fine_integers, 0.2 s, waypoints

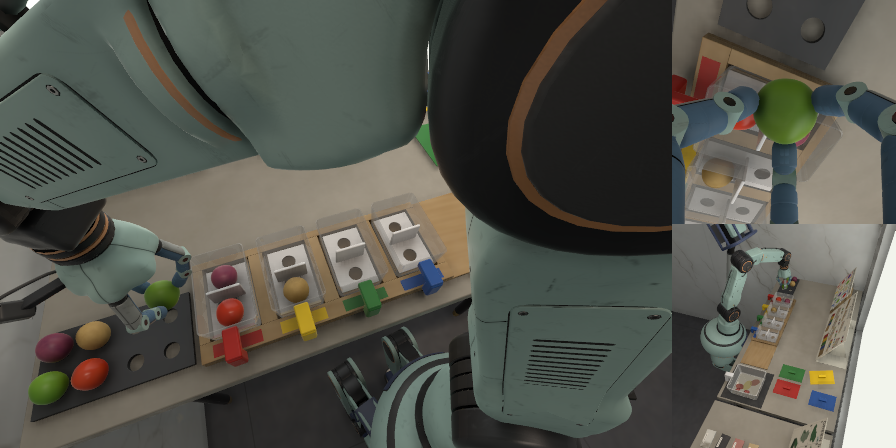R 285 323 124, 0 0 -100, 96 -27 0, 37, tips 0 -27 146, 24 14 146, -22 13 146. Base. Head -29 57. Camera 39 176 528, 47 -26 -84, -48 -88 0
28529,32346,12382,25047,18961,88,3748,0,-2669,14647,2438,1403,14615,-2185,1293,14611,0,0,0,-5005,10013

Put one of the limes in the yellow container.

27845,27346,12379,24776,19262,-32,2228,0,-2020,14448,1707,868,14341,-1541,903,14362,1,3,0,-5005,10004
